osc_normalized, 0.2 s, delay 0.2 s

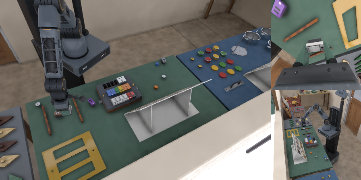R 339 -322 125, 1 0 -100, 71 -70 0, 44. Base. Camera 878 -543 919, -33 53 -78, 80 59 6

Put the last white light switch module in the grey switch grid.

[0.029, 0.348, 0.013, 0.002, 0.000, 0.080, 0.28, 0.000, 0.000, 0.000]
